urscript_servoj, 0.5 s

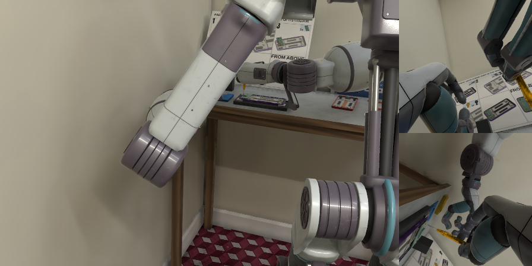R joints 89 13 -109 119 -35 -62 12, 527 293 938, 97 25 -8, -25 97 3, 3, tips 21 44 153, 34 68 155, 8 68 154. L joints 2 29 13 113 -9 15 55, 617 390 904, 88 -31 -36, -41 -11 -91, 3, tips 24 -41 133, 27 -75 135, 9 -54 93. Torso joints 467. Base. Camera -870 237 1254, 92 13 -37, 16 -99 3
servoj([1.5519, 0.2246, -1.9111, 2.0802, -0.6153, -1.0761, 0.2022]) # right
rq_move(248) # right
set_thumb([0.021, 0.044, 0.153]) # right
set_index([0.034, 0.068, 0.155]) # right
set_middle([0.008, 0.068, 0.154]) # right
servoj([0.0307, 0.5089, 0.2269, 1.9772, -0.1518, 0.2624, 0.9645]) # left
rq_move(249) # left
set_thumb([0.024, -0.041, 0.133]) # left
set_index([0.027, -0.075, 0.135]) # left
set_middle([0.009, -0.054, 0.093]) # left
set_torso([0.467])
set_base([0.000, 0.000, 0.0000])

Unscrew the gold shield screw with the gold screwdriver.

servoj([1.4274, 0.0669, -1.8473, 1.9983, -0.5978, -1.4699, 0.0845]) # right
rq_move(255) # right
set_thumb([0.023, 0.058, 0.149]) # right
set_index([0.032, 0.061, 0.153]) # right
set_middle([0.008, 0.064, 0.152]) # right
servoj([0.0302, 0.5087, 0.2265, 1.9765, -0.1519, 0.2634, 0.9644]) # left
rq_move(248) # left
set_thumb([0.024, -0.042, 0.132]) # left
set_middle([0.009, -0.054, 0.092]) # left
set_base([0.000, 0.000, -0.0001])
